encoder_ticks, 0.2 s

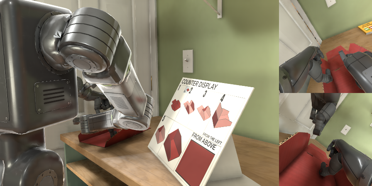R joints 55 -5 -91 60 -27 -73 104, 606 89 894, 69 -5 -72, 72 -8 69, 28, tips 17 17 107, 16 76 107, 6 43 74, -10 40 66, -22 39 60. L joints 36 16 -16 85 30 -62 8, 624 160 951, 22 -26 -94, -95 16 -27, 28, tips 18 -17 107, 16 -77 108, 6 -44 74, -10 -40 66, -21 -40 59. Torso joints 357. Base. Camera -415 -542 1202, 88 45 -13, 45 -89 -3
2676,1990,1013,2726,1739,1223,3232,28,17,17,107,16,76,107,6,43,74,-10,40,66,-22,39,60,2456,2228,1865,3015,2394,1345,2140,28,18,-17,107,16,-77,108,6,-44,74,-10,-40,66,-21,-40,59,357,0,0,2048

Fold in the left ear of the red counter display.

2675,2003,1014,2749,1739,1220,3231,32,16,10,105,16,76,107,6,43,75,-9,40,66,-22,39,60,2495,2238,1870,2929,2416,1423,2076,28,17,-17,106,16,-77,107,6,-44,75,-10,-40,65,-21,-40,59,357,0,0,2048
